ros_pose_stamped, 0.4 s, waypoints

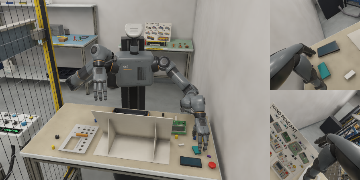R 570 -206 333, 0 0 -100, 100 0 0, 96, tips 17 -13 122, 29 106 124, 6 107 125, -18 107 121. L 695 302 68, 0 0 -100, -100 -5 0, 96, tips 17 13 122, 29 -104 124, 6 -106 124, -13 -40 67. Camera 1590 -121 863, -89 7 -45, 8 100 0
right_pose: {position: {x: 0.5704, y: -0.2057, z: 0.3334}, orientation: {x: -0.707, y: -0.707, z: 0.000, w: 0.000}}
right_gripper: {position: 0.0960}
right_thumb: {thumb_x: 0.0168, thumb_y: -0.0126, thumb_z: 0.1220}
right_index: {index_x: 0.0291, index_y: 0.1059, index_z: 0.1235}
right_middle: {middle_x: 0.0056, middle_y: 0.1069, middle_z: 0.1246}
right_ring: {ring_x: -0.0180, ring_y: 0.1068, ring_z: 0.1211}
left_pose: {position: {x: 0.6953, y: 0.3018, z: 0.0682}, orientation: {x: 0.724, y: -0.690, z: 0.001, w: 0.000}}
left_gripper: {position: 0.0960}
left_thumb: {thumb_x: 0.0172, thumb_y: 0.0127, thumb_z: 0.1219}
left_index: {index_x: 0.0288, index_y: -0.1039, index_z: 0.1242}
left_middle: {middle_x: 0.0056, middle_y: -0.1059, middle_z: 0.1243}
left_ring: {ring_x: -0.0131, ring_y: -0.0404, ring_z: 0.0670}

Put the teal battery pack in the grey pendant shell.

right_pose: {position: {x: 0.5704, y: -0.2058, z: 0.3334}, orientation: {x: -0.707, y: -0.707, z: 0.000, w: 0.000}}
left_pose: {position: {x: 0.6953, y: 0.3018, z: 0.0532}, orientation: {x: 0.724, y: -0.690, z: 0.001, w: 0.000}}
left_gripper: {position: 0.0870}
left_thumb: {thumb_x: 0.0163, thumb_y: 0.0047, thumb_z: 0.1240}
left_index: {index_x: 0.0284, index_y: -0.0970, index_z: 0.1244}
left_middle: {middle_x: 0.0056, middle_y: -0.0992, middle_z: 0.1253}
left_ring: {ring_x: -0.0132, ring_y: -0.0404, ring_z: 0.0671}
